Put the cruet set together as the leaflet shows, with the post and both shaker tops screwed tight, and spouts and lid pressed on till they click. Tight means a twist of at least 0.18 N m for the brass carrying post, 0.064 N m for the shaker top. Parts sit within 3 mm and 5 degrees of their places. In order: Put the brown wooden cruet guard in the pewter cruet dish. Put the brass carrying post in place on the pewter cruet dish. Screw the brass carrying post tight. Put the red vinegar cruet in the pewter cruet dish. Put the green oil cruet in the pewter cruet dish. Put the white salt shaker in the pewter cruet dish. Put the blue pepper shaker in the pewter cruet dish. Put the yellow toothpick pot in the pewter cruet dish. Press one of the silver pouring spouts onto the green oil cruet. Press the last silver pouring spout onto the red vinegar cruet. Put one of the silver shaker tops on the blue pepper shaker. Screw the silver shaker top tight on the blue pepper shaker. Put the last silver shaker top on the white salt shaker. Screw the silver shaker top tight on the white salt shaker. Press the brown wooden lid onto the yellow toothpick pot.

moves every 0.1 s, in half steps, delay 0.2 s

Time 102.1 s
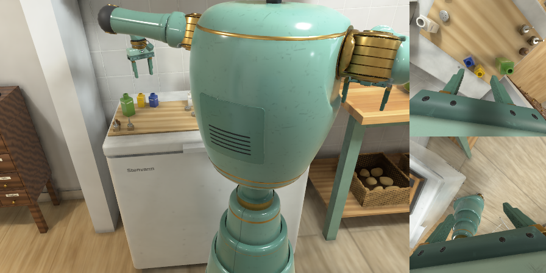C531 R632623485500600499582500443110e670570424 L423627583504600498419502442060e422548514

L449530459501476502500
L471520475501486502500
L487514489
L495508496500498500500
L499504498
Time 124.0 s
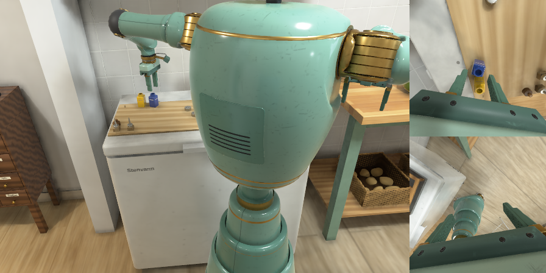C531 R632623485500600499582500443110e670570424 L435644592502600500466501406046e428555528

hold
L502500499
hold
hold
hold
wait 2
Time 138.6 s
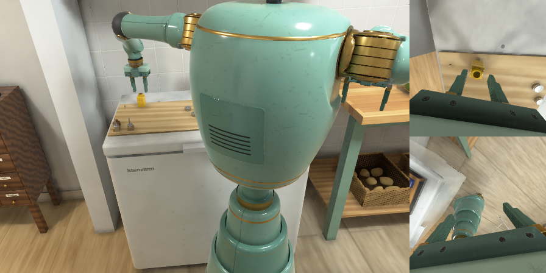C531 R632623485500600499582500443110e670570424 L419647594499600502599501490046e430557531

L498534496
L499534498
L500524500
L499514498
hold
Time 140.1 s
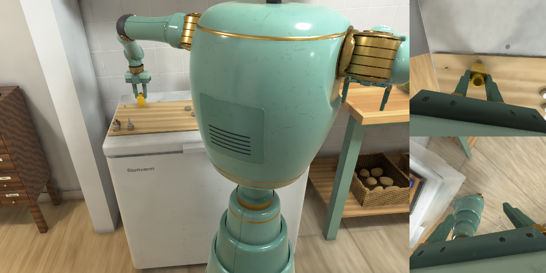C531 R632623486500600499582500443110e670570424 L418654594499600502599501490033e432560534

L501438502
Re500498500 L500452500e487496480
L500472500
hold
L500498500
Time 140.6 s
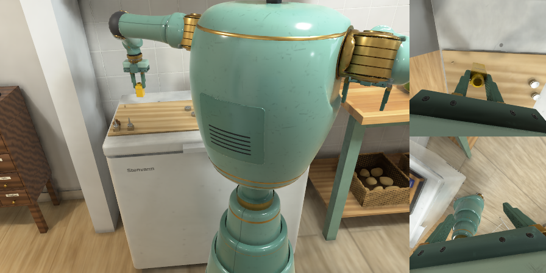C531 R632623485500600499582500443110e670570424 L419641594499600502599501490033e428556528

hold
hold
L507498501
L522500507
L554498516
L587494526500498500500
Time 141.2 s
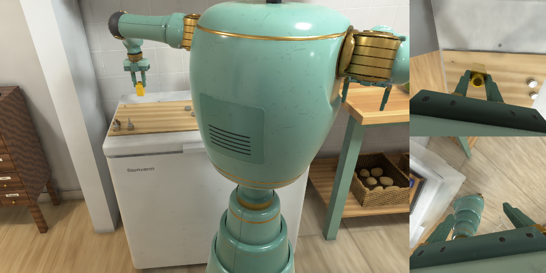C531 R632623485500600499582500443110e670570424 L420640594499600502599501490033e428556528

L612480531500496500500
L627466530500496500500
L637450522500496500500
L642442515499496498500
L641440504499496498500
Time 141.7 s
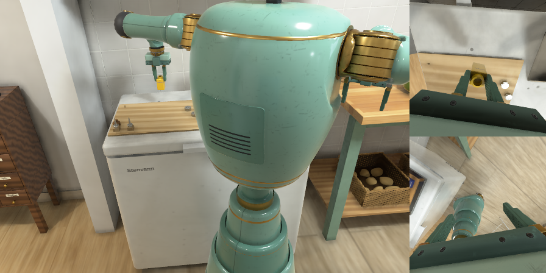C531 R632623486500600499582499443110e670570424 L447635601498600502600502493033e431557533

L641442497499496498500
L642442490500496500500
L642442481500496500500
L641440470499496498500e553492549
L638442461497496499500e559484548
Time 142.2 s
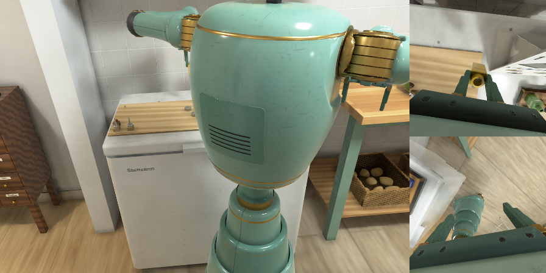C531 R632623486500600499582499443110e670570424 L486619601498600502600502496033e440559543

L638442456497496499500
L634444454499496498500
L629448449500494500500
L624456443
L617470435499496498500
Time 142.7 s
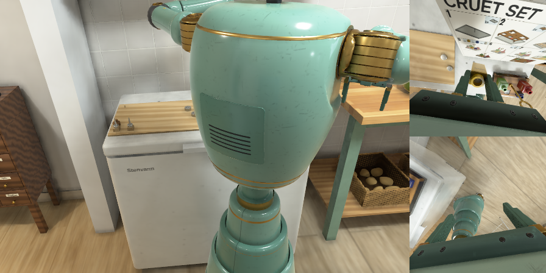C531 R632623486500600499582499443110e670570424 L524603590499600502600501500033e457555556

L612482429499496498500
L605490424499496498500
L601496421499496498500
L593498419499496498500
L584502415499496498500
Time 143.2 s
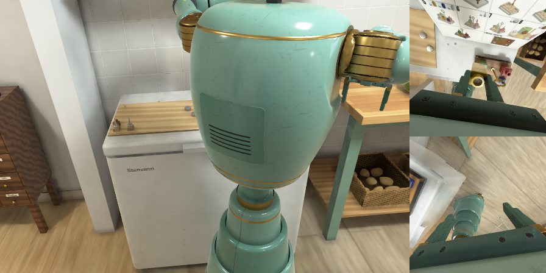C531 R632623486500600499582499443110e670570424 L557597570498600502600502505033e486547565

L574510413499496498500
L563520419499496498500
L548548433499496498500
L532576449e545550499
L518598470
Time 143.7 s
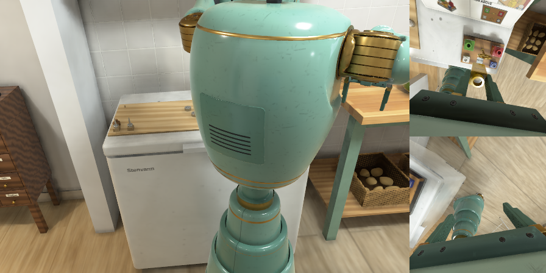C531 R632623485500600499582500443110e670570424 L577603548498600502600502508033e507546564

L509608486
L501610497
L498606501
L496594502
L496580502
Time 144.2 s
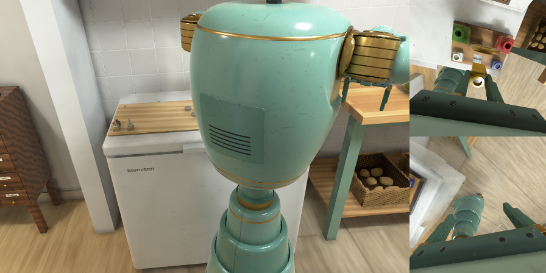C531 R632623486500600499582500443110e670570424 L579628544498600501600502509033e512561564

L497560504
L498540501
L498522501
L498510501
hold
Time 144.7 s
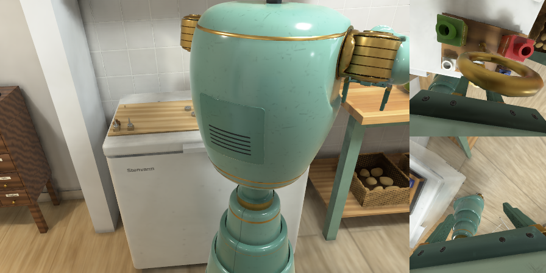C531 R632623485500600499582500443110e670570424 L579644544498600501600501509033e512573563

hold
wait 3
L497498499
L496498497
hold
hold
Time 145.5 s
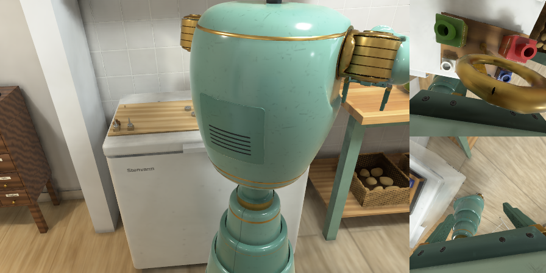C531 R632623485500600499582500443110e670570424 L579645544499600501600501509033e512574562

hold
L500504500
L500510500
L498516501
L498520501
L497524499
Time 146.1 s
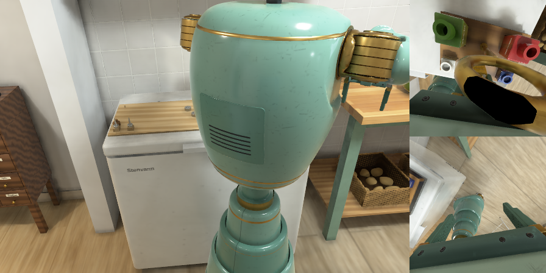C531 R632623485500600499582500443110e670570424 L579647544499600501600501509033e512574562

L499526498
L499522498
L499518498
L499512498
L498506501500500500514
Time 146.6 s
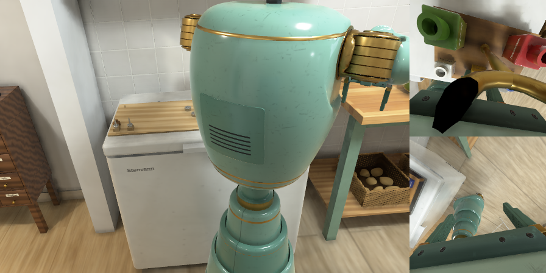C531 R632623485500600499582500443110e670570424 L579653544499600501600501509033e512578561

L498502501500500500513
hold
hold
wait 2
L502486499
L502466499
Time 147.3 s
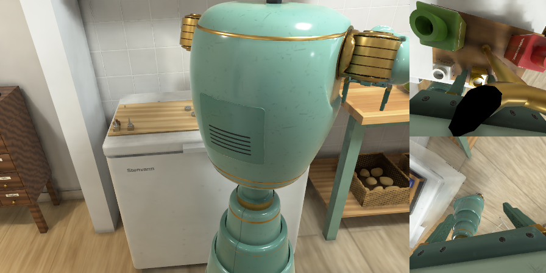C531 R632623485500600499582500443110e670570424 L579655544499600501600501509046e512580561

L501436497
L501410497
L499394498e495442512
L497390499
L498390501
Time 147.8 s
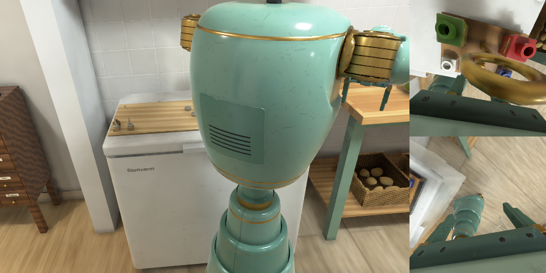C531 R632623485500600499582500443110e670570424 L579642544499600501600501509046e511572563

L494396506501500502491
L481414524498498501500
L464438544
L442466570
L420490588496498502500
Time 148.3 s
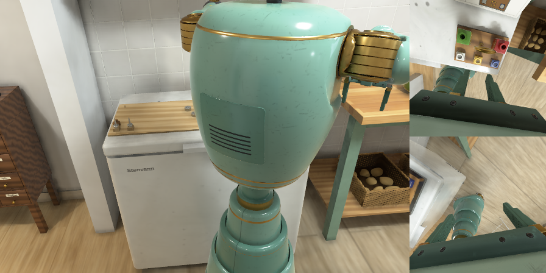C531 R632623485500600499582500443110e670570424 L577614546499600501600501509037e508554565

L402500588
L391500581496498500500
L382500572
L376502566498498501500
L371500560496498502500
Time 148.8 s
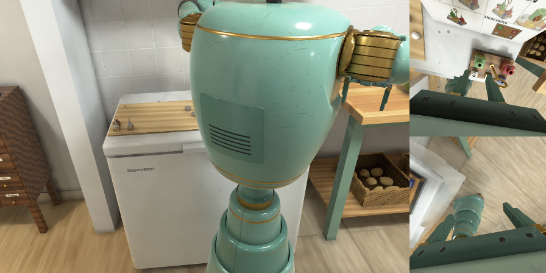C531 R632623486500600499582500443110e670570424 L555610567499600498599501511037e482554565

L368498550496498502500
L364498538498498501500
L363498528498498501500
L361502515496498502500
L362508505496498502500
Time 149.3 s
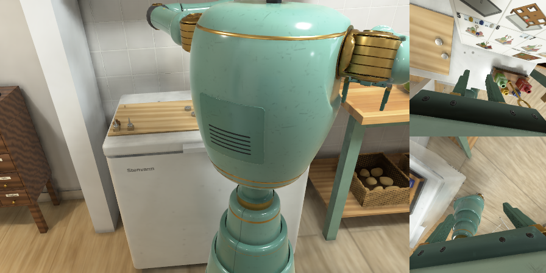C531 R632623486500600499582500443110e670570424 L519610582500600495599501512037e454556554

L364518495496498500500
L363530485496498500500
L365540472496498502500
L368546461496498502500
L373546452
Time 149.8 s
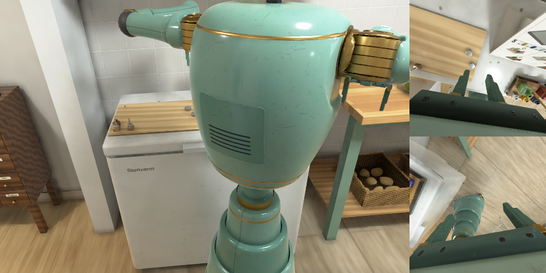C531 R632623485500600499582500443110e670570424 L482614583501600492599500514037e432557535

L376544446498498501500e460504412
L379546435496498500500e467510413
L389550428496498500500e475512414
L393554419496498500500e480510411
L404554413e486512414
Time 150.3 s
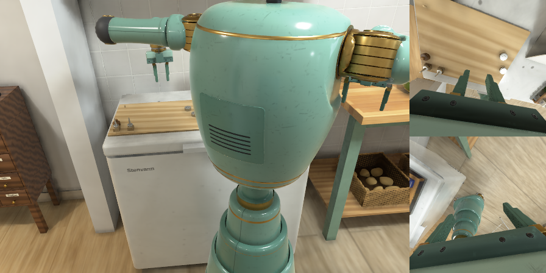C531 R632623485500600499582500443110e670570424 L447627570501599489599501516037e420557511

L415550412498498501500e492514416
L426548412496498502500e497516422
L443542422e501518438
L462534437498498501500e504518448
L478524459
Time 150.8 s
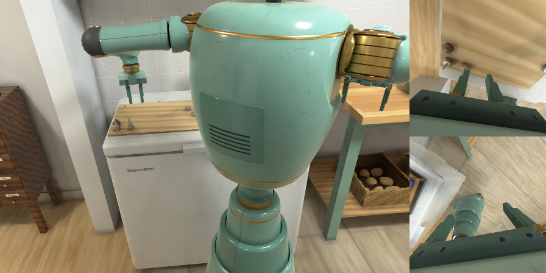C531 R632623485500600499582500443110e670570424 L420643544501599485599501517037e417562484

L490516481
L494508494
L497504499
hold
hold
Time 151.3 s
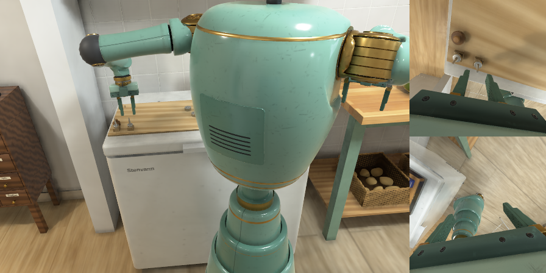C531 R632623485500600499582500443110e671570424 L416648536501599485598502518037e418564479

hold
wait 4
L500508500
L500518500
L500534500
Re499500498 L499544498e502528508
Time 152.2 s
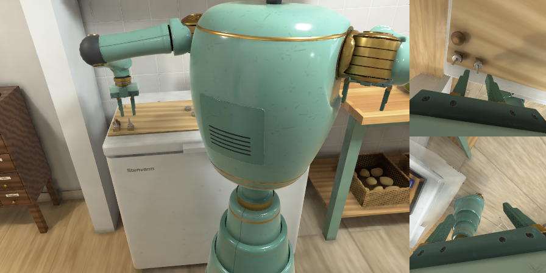C531 R632623485500600499582500443110e671570424 L416649536501599485598502518037e418564480

L499542498e504530507
L500534500e503522510
L500522500500500500500e502516508
L500510500
hold
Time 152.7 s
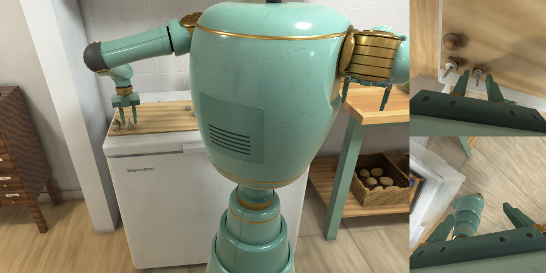C531 R632623485500600499582500443110e670570424 L416660536501599484598502518037e418570482

hold
L500500500500500500463
L500500500
hold
hold
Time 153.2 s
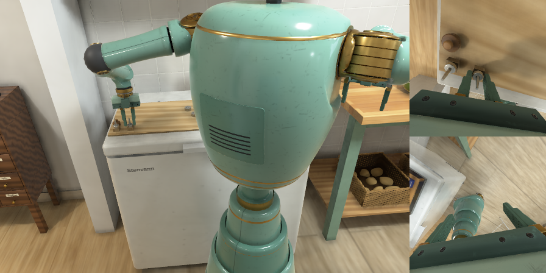C531 R632623485500600499582500443110e670570424 L416661536501599484598502518021e418571482

L499496498
L499484498
L502470499
L502464499
L500468500
L501482502
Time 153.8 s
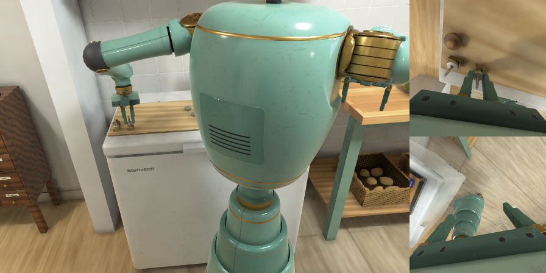C531 R632623485500600499582500443110e670570424 L416656536501599485598502518021e418568481

L501494502
hold
hold
L503492505
L511484517e498498510
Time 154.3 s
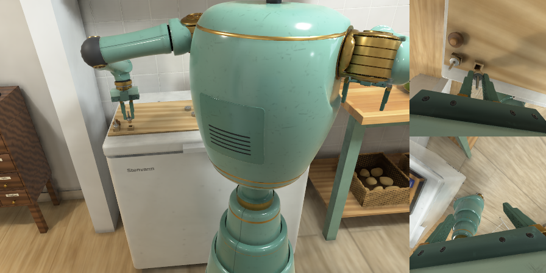C531 R632623485500600499582500443110e670570424 L416653537501599484598502518021e418566481

L529470541e499490532
L549458567500498500500e497480558
L568452586500496500500e501480579
L582450595500496500500e507484594
L590450593499496498500e513480597
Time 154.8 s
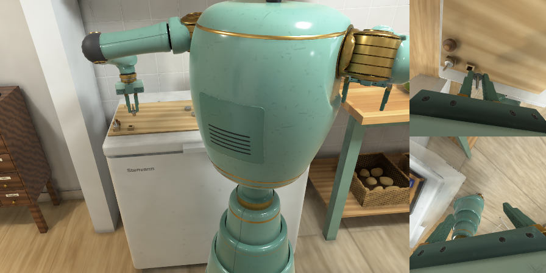C531 R632623485500600499582500443110e670570424 L424645548501599485598502519021e417562493

L595450585499496498500e519484592
L603454574500496500500e525490586
L610462566500496500500e530494586
L618476560502496499500e538496588
L625488551502496499500e545496589
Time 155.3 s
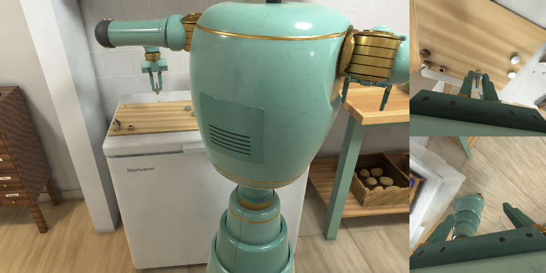C531 R632623485500600499582499443110e670571424 L447633569502599484597502523021e421559514

L631496541502496499500
L631498532501496497500
L632500523499496498500
L634500513500496500500
L634498501502496499500
